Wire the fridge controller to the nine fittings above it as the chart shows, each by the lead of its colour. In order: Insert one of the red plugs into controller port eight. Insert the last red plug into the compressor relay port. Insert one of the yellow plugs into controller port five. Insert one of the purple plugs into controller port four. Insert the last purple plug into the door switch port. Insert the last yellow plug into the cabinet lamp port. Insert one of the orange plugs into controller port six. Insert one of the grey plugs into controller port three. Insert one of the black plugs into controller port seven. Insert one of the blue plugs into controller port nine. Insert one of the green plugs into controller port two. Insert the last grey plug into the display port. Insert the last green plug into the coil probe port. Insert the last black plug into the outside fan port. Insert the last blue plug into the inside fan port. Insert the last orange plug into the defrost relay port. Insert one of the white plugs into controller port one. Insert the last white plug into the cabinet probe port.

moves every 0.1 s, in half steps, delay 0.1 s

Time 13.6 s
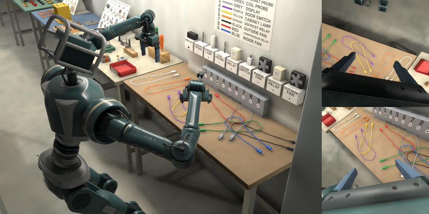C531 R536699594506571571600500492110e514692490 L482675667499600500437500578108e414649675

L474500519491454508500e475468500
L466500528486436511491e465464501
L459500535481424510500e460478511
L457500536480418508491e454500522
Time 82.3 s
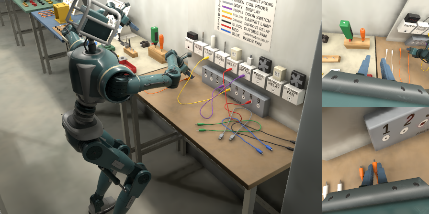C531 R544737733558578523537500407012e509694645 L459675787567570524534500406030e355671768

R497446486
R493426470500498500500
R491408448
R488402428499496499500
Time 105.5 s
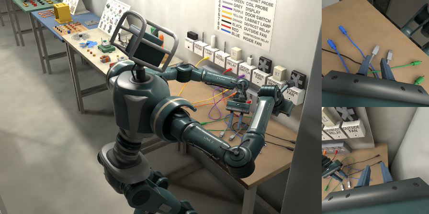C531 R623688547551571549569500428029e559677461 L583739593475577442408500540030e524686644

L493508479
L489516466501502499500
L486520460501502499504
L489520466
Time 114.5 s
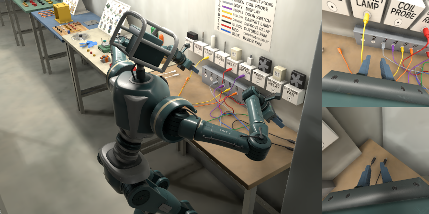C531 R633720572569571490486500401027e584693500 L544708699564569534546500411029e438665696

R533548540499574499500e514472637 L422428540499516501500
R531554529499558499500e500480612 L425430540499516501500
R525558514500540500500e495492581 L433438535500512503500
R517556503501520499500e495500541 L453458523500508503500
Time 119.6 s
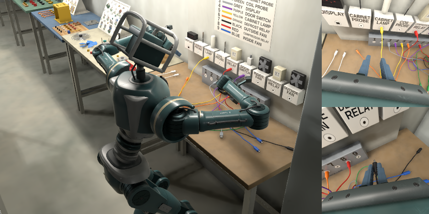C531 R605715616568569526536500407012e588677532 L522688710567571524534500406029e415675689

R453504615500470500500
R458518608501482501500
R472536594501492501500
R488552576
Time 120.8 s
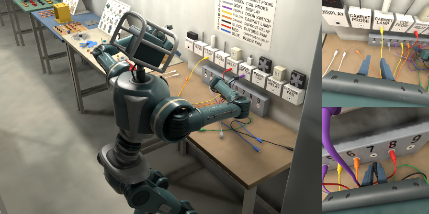C531 R601734654562569538553500415012e579687560 L522688710567571524534500406029e415676689

hold
R510498504501500499500
R517498509
R518498510
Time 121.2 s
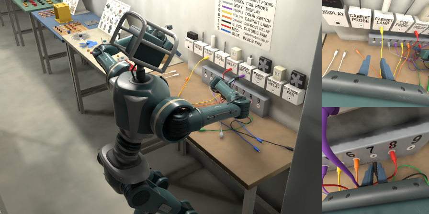C531 R602734655562568539553500415012e578688560 L522688710567571524534500406029e415676689

R514500509
R511500509
R514502509
R518502510
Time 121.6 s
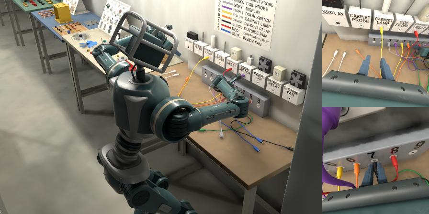C531 R605733656562568539553500415012e578688561 L522688710567571524534500406029e415676689

R521502513
R518502510
hold
hold
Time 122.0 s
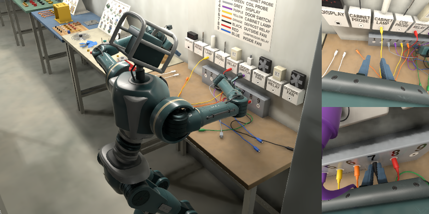C531 R606733657561569538552500415012e577687562 L522688710567570524534500406029e415676689

R508502503
R501502499
hold
R500502500
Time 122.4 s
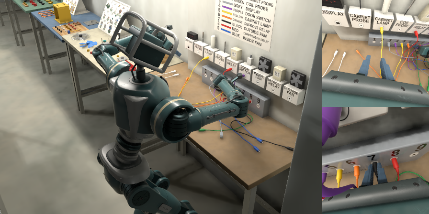C531 R606733657562568539553500415012e578688561 L522688710567571524534500406029e415676689

hold
hold
R500502500500500500515
R500502500500500500513
hold
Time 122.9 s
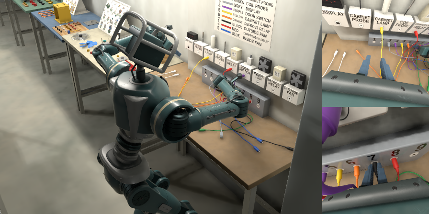C531 R606734657562568539553500415019e578688561 L522688710567571524534500406029e415676689

hold
R497496497 L506502492500502500500
R492490494 L514506480500508500500
R479478487e507482490 L532514458500516500500
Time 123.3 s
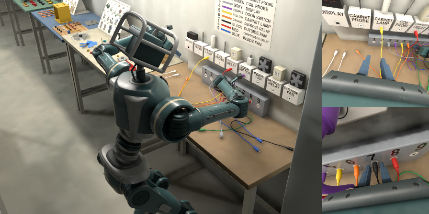C531 R605733656562568539553500415025e578687561 L523689709567571523533500405029e416676689

R464466477e512474483 L550524431500524500500
R450458463 L565530409500530500500
R440456447500498500500 L572532399500536500500
R451456430 L575532396500538500500e559458518
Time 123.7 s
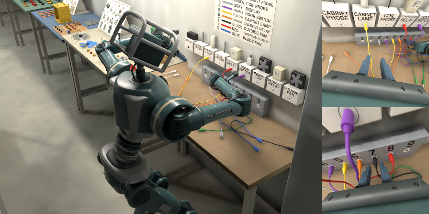C531 R598727652562568539553500415025e580683557 L532693696569571513518500402029e421671691

R477458413499498501500 L573534395499538499500e571454515
R507460401499496501500 L575532393499536499500
R528462391499494501500 L575534393500536500500
R541462387499494501505 L576534395501538499500
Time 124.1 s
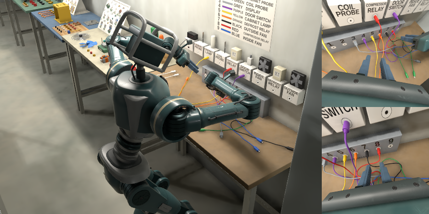C531 R592718634561568541555500417025e586678542 L548701673570571493490500400029e436662695

R544460385499494501500e509476366 L575534393500538500500e610478498
R544462387497494500497e495478366 L575532396499536499500e612484491
R542462386496494501500e482484364 L575532396499536499500e615496486
R542462386497492503500e469490365 L575534396500538497503e616510479
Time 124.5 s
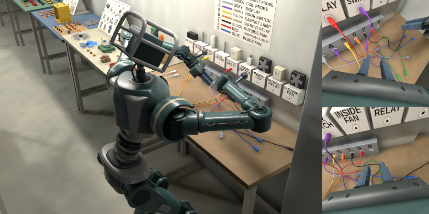C531 R601708607559568543559500420027e587674507 L566709648564571472461500408029e466657694

R544462385499492501500e456492367 L575534396501538499500
R544462387499494501500 L575534396501536499495
R544460387499494501500 L576534395500536500500
R544462387499494501505 L576534398500538500500
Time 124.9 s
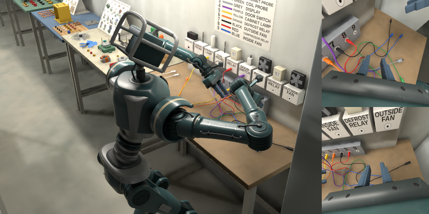C531 R609701585556569545563500423027e579673486 L579716628556571458439500420027e484661688

R544462387499494501500 L576534398500538497500
R541464390499494501500 L573534398500536497500
R538466399499494501500 L573536400500534500500
R532472416499494501500 L566542410500530500500
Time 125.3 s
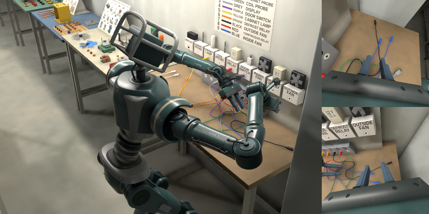C531 R618693561553570548567500426032e565675467 L595723605542571443420500440027e507675674

R523480441 L553552423501526499500
R512490469 L537554447500516497500
R504496487499500499503 L523556469499508499500
L510546490
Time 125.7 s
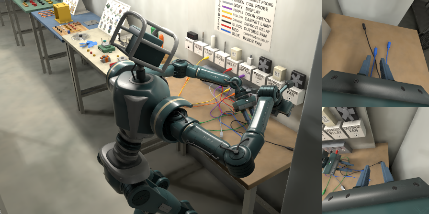C531 R623688547551571549569500428032e558676461 L607735587530571436410500457027e521689652

R500500500500500500495 L503528497
L503512500
hold
L500502500
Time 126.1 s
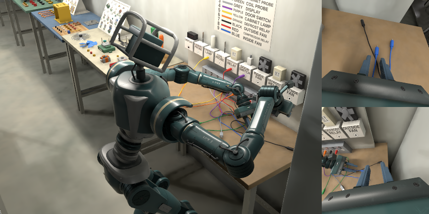C531 R623688547551571549569500428030e558676461 L608740586530570436410500457027e522691650

hold
hold
hold
hold
L504502484500498500497
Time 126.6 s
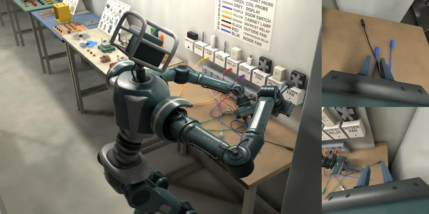C531 R623688547551571549569500428030e558676461 L607740586530570436410500457027e522691650

L510506468500496500505
R500500500 L513512453501494499500
L515516452501494499500
L510518465500496500500
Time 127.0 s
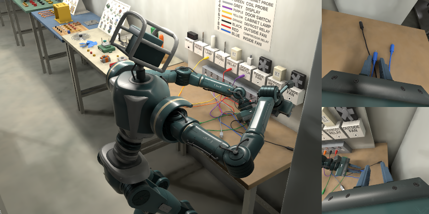C531 R623688547551571549569500428030e558676461 L610742579532571437411500455022e523692646

L504518482
L496514493
L490508493
L487506493
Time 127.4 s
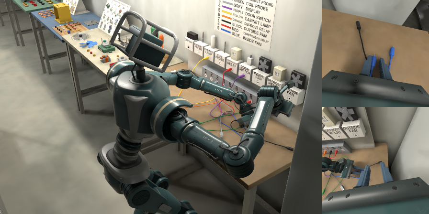C531 R623688547551571549569500428030e558676461 L610745575533571437412500453022e524693641

L490506496
L494506497
L497506497
L499504499
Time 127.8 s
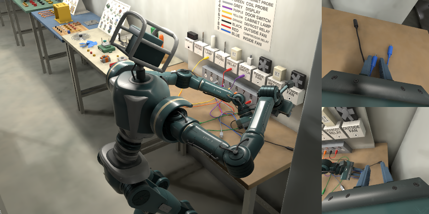C531 R623688547551571549569500428030e558676461 L608747574533571437412500453022e524694642

hold
L500504500501500501478
hold
hold
hold
